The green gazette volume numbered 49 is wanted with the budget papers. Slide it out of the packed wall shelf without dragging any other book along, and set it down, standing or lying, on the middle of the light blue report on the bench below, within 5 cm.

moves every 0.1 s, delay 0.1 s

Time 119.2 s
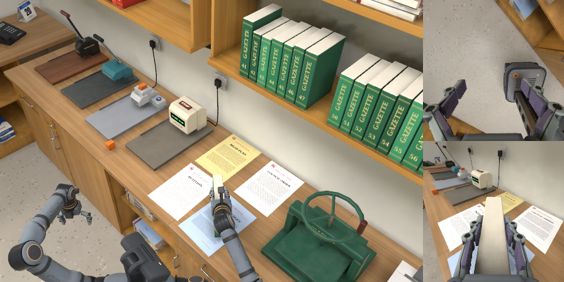C544 R511823509494534594600500507040e545845392 L350885510500600500600500500106e340817430

hold
R499499498500500500540
R499499499500500500540
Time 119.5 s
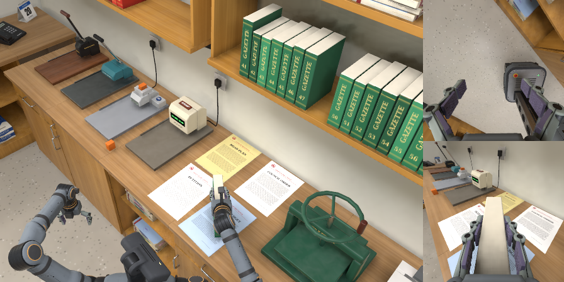C544 R512823509494534594600500507040e545845392 L350885510500600500600500500106e340817430

R499499499500500500540
R499499499500500500540
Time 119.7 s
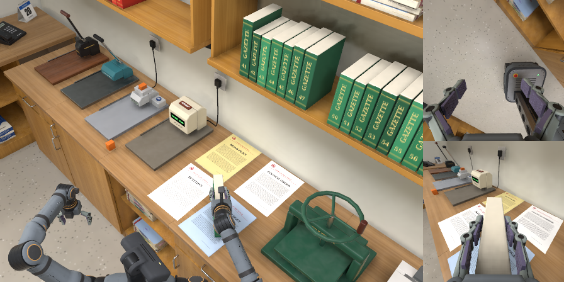C544 R511823509494534594600500507063e545845392 L350885510500600500600500500106e340817430

R500500499500500500540
R500500499500500500530
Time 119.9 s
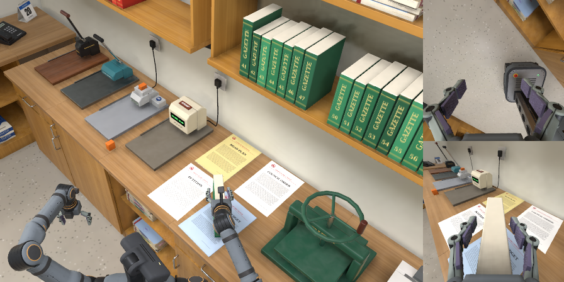C544 R511823509494534594600500507084e545844392 L350885510500600500600500500106e340817430

hold
hold
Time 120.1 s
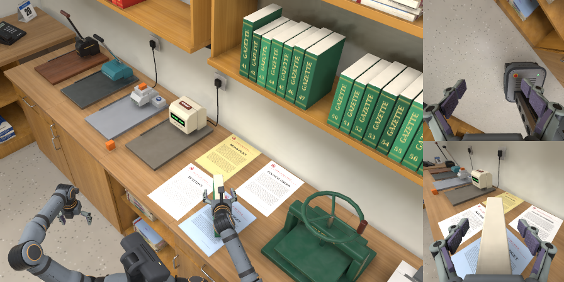C544 R511823509494534594600500507100e545845392 L350885510500600500600500500106e340817430

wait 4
R501500500
hold
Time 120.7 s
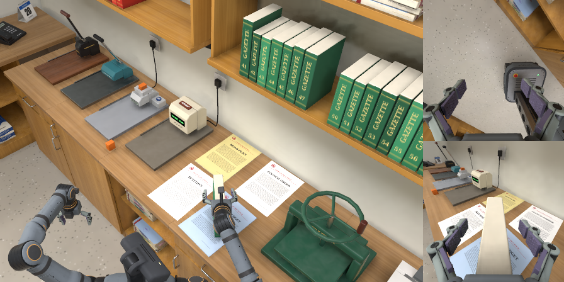C544 R511823509494534594600500507100e545845392 L350885510500600500600500500106e340817430

R501500501
hold
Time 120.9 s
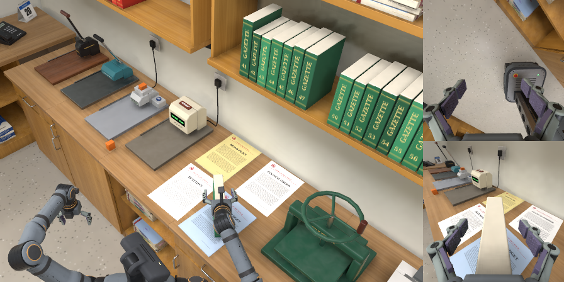C544 R512824509494534594600500507100e546845393 L350885510500600500600500500106e340817430

hold
hold
